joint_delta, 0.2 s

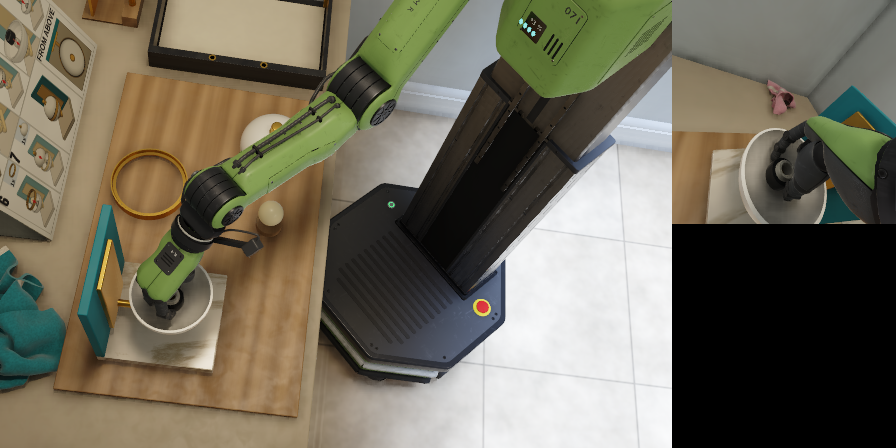R joints 32 -4 62 -58 -6, 662 -110 134, 0 0 -100, 99 11 0, 11, tips -4 28 125, 33 63 125, 6 45 69, -10 42 62. Torso joints 883. Base. Camera 864 253 1357, -37 -23 -90, -76 63 15

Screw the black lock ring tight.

R500500500501500489t509507500i495493499m500500499r500500500 B500500500
